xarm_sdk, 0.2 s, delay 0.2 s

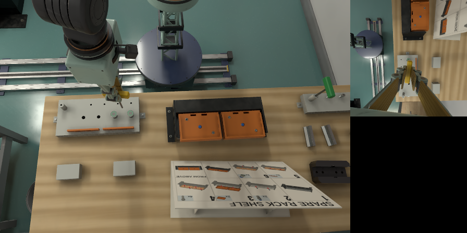R 680 -225 233, 1 2 -100, 99 -16 0, 17. Base. Camera 977 -108 871, -32 8 -94, 7 100 6
arm.set_servo_cartesian([679.7, -224.7, 233.5, 179.7, -1.1, 80.9])
arm.set_gripper_position(81)
base.move(0.0, 0.0, 0.0)

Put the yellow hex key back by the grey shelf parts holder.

arm.set_servo_cartesian([660.6, -327.9, 233.4, 179.8, 0.0, 104.6])
arm.set_gripper_position(0)
base.move(-0.1, -0.1, 0.0)
